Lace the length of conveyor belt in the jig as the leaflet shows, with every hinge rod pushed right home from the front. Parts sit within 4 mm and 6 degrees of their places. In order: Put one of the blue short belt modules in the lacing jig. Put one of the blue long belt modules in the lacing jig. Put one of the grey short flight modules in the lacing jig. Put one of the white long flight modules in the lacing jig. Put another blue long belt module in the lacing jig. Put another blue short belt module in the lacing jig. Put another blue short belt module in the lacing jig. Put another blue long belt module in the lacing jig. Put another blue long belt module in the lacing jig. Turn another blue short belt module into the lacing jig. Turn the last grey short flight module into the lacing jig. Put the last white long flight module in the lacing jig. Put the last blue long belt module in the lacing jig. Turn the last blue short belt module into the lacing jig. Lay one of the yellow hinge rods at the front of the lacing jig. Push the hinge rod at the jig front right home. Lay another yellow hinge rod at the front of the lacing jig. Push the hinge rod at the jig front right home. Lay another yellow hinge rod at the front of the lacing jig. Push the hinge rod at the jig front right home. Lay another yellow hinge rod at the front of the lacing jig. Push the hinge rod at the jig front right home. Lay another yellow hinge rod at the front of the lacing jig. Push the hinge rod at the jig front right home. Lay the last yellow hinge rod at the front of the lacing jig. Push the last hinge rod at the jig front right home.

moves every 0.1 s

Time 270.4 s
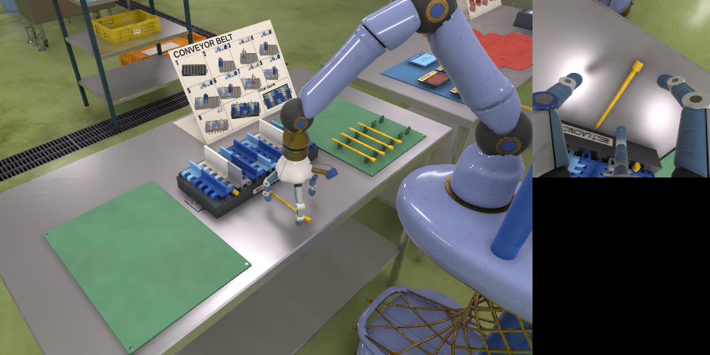C539 R520673446502600501422502437115t500431647i556532647m444532647e576560452

Ri496498500m504498500
Rt500502500i500500499m500500499
Rt500502500i498499500m502498500
Rt500507500i493496501m507496501
Rt500504499i496497500m504497500
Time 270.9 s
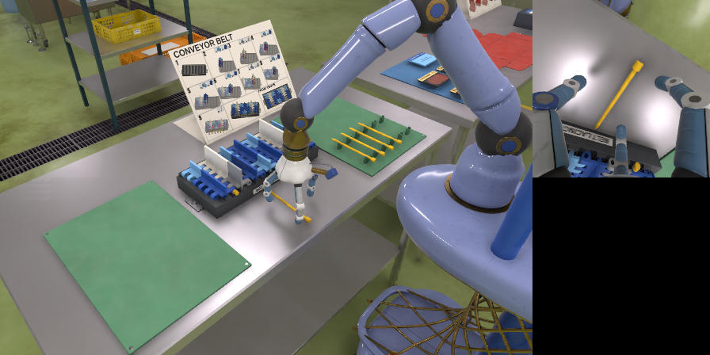C539 R520673446502600501422502437103t500439647i551529647m449529647e576560452

Rt500503500i497498500m503499500
Rt500502499
Rt500503500
Rt500501500i497499500m503498500
Rt500504501i492496500m508495500
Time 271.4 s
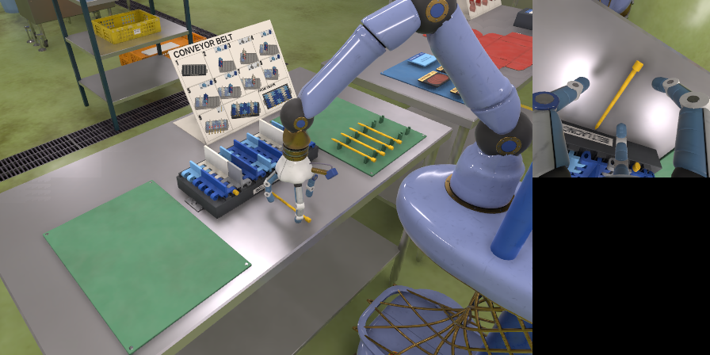C539 R520673446502600501422502437097t500442647i548528647m452528647e576560452

Rt500502500i498499500m501499500
Rt500506500i495497500m505497500
R500500500t500503500i498499500m502499500
Rt500503500
Rt500503500
Rt500502499i496497499m504498499
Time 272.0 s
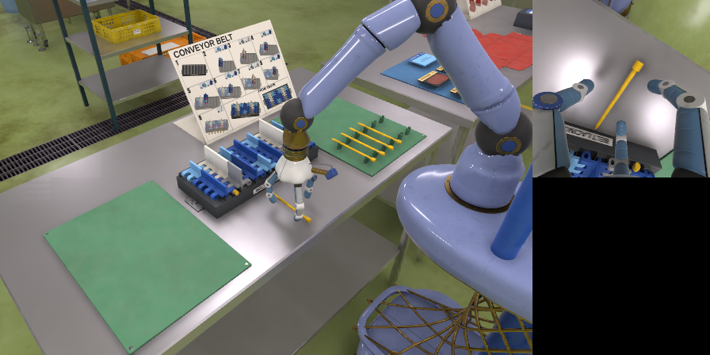C539 R520673446502600501422502437084t500449647i543525647m457525647e576560452

R500500500t500504500i492495499m508495499
Rt500504500i497498500m503498500
Rt500505500i497498498m503498498
R500500500t500505499
Ri499500500m501500500
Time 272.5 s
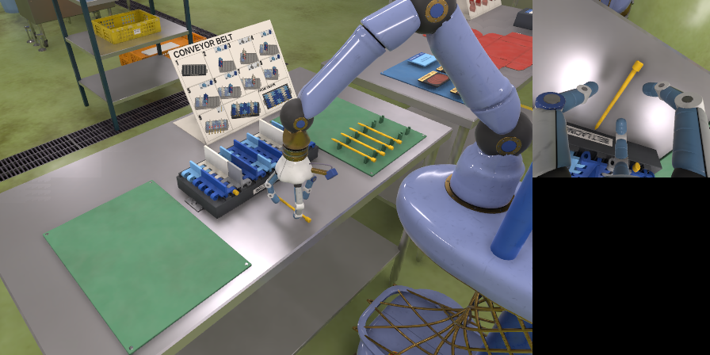C539 R520673446502600501422502437070t500456646i537521645m464521645e576561452

Rt500503500i495497499m505497499
Rt500503497i498499497m502499497
R500501500t500505494i497498494m503498494
Rt500506493i496498492m503498492
R501502500t500509491i492495491m508495491
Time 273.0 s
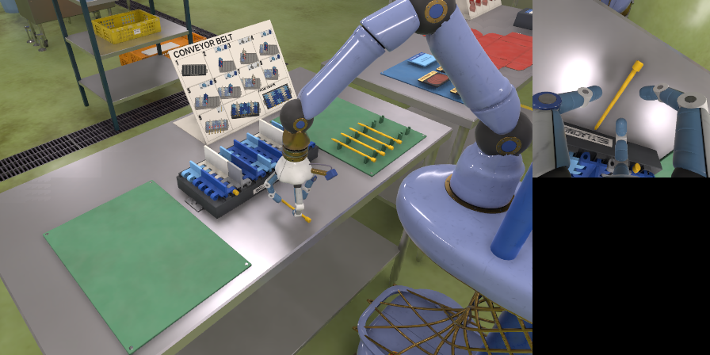C539 R520673446502600501422502437056t500463639i531518638m469518638e576561452

R501503500t500510492i490495493m509494493
R500503500i491495497m509495497
R500502500t500505498i492495499m508495499
R501502500t500503500i495497500m505497500
R501503500t500504500i495497500m505497500
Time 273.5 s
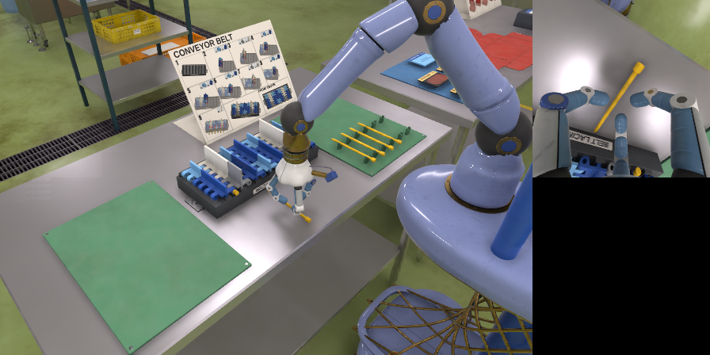C539 R520675446502600501422502437030t500474633i519511633m481511633e575561452

R500503500t500505500i496498500m504498500
R499502500t500505500
Rt500504500
R500500500t500504500
Rt500501499i498498499m503499499
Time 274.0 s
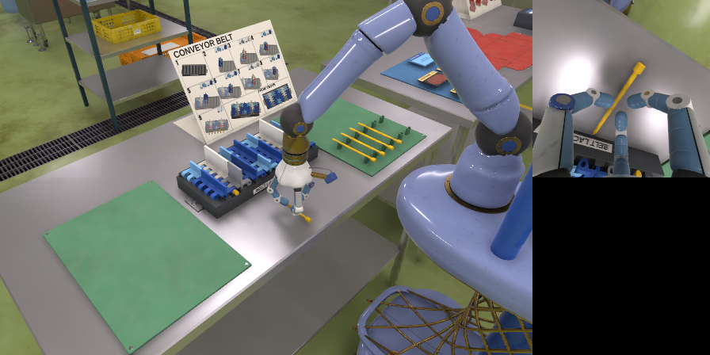C539 R520676446502600501422502437021t500481633i515509633m485509633e574562452

Rt500502498i495497497m505497497
Rt500502500i501500500m500500499
Ri502501501m498501501
hold
R500502500
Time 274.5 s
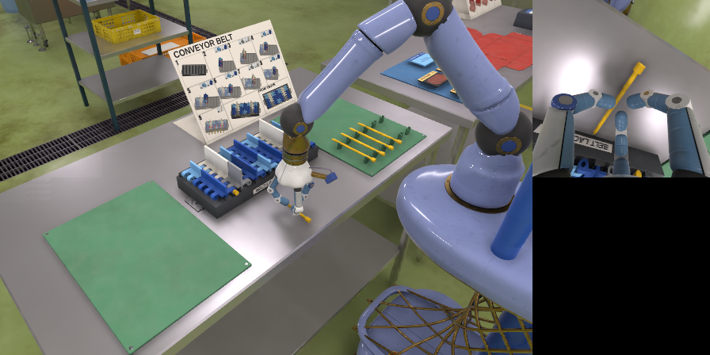C539 R520676446502600501422502437018t500483633i515508633m485509633e574562452

R500503500
R500504500
R500504500
R500504500
R500504500
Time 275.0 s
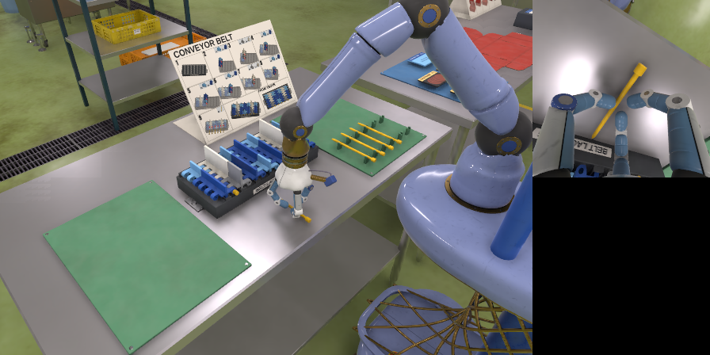C539 R520678446502600501422502437019t500483633i515509633m485509633e573563453

R500504500
hold
R500501500
hold
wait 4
R501501500
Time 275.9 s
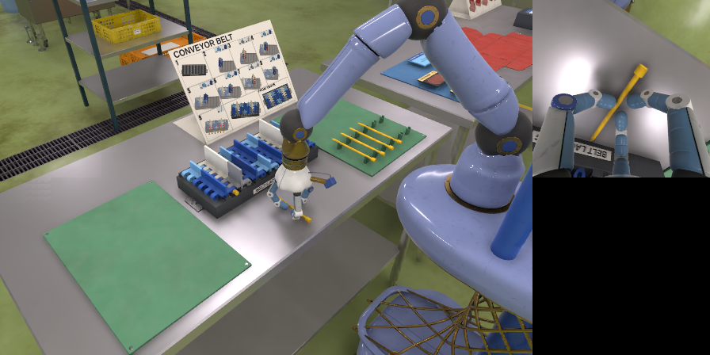C539 R520679446502600501422502437019t500483633i515509633m485509633e573563452

hold
R500501501
hold
R500501500
hold
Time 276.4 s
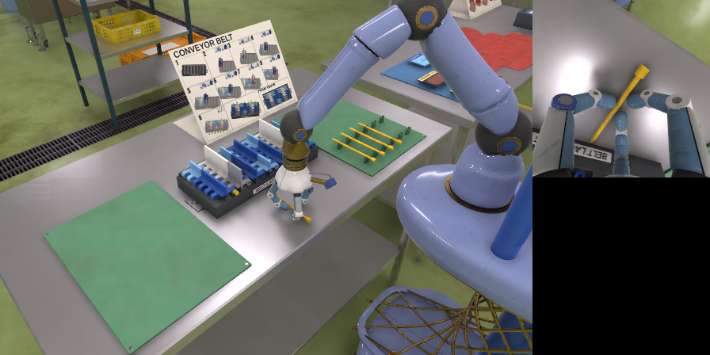C539 R520680446502600501422502437019t500483633i515509633m485509633e572564453

R500501500
hold
R500501500
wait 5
R500501500
hold
hold
hold
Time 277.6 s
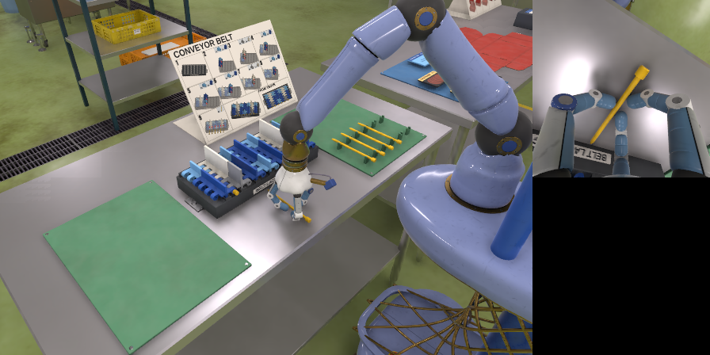C539 R520681446502600501422502437019t500483633i515508633m485509633e572564453

Rt500505500i495498500m504498500
hold
Rt500505500i496498500m504498500
Rt500499500i496497500m504497500
Ri496497500m504497500
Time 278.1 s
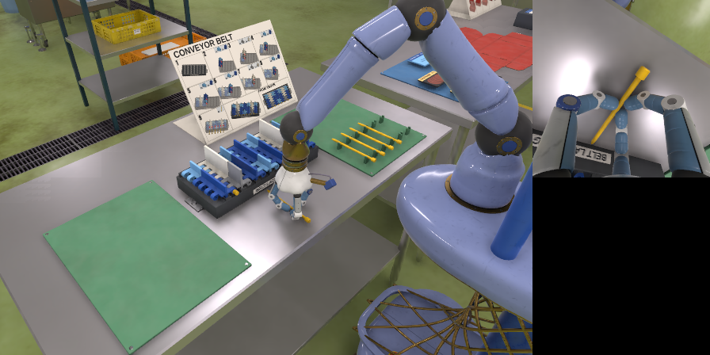C539 R520681446502600501422502437009t500486633i510506633m490506633e572564453

Ri496497500m504497500
Ri496497500m504497500
Ri496497500m504497500
Ri499499499m501499499
Rt500503498i497498497m503498497
Rt500505497i496497496m504498496
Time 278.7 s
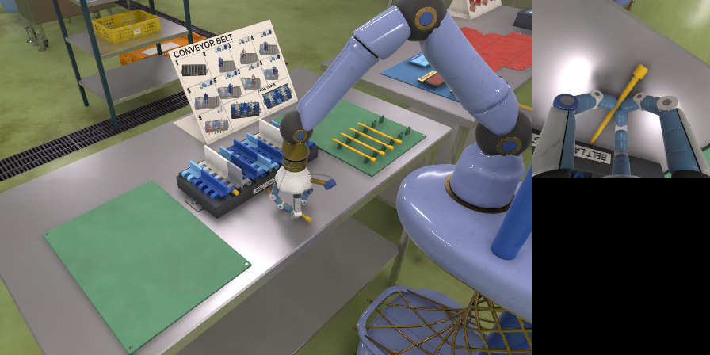C539 R520681446502600501422502437005t500485633i507504633m493504633e572564452

hold
R500499501
R500497501
R500495500
R500494499
